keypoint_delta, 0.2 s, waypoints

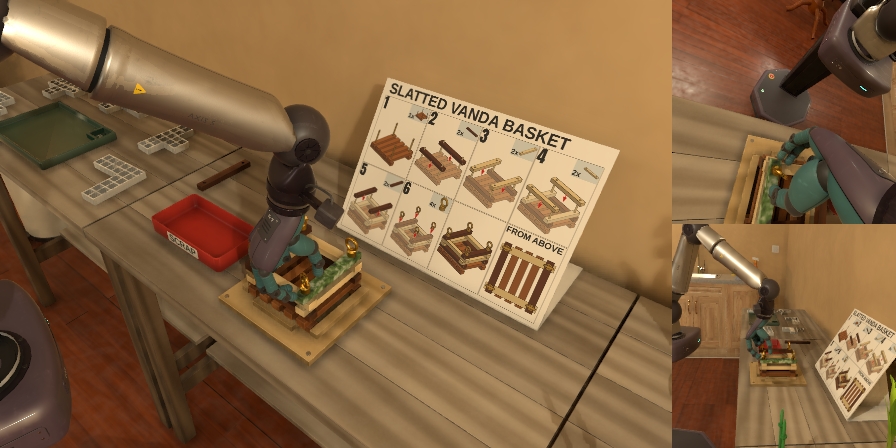R -54 560 589, 38 89 24, -81 45 -38, 36, tips 15 21 124, 23 72 125, 6 73 126, -10 40 66, -21 39 59. Base. Camera 672, 0 61 79, 100 1 0

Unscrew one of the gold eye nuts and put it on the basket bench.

R497500503513496488502501493t500500500i500501499m500500500r500500500l500500500 B500500500
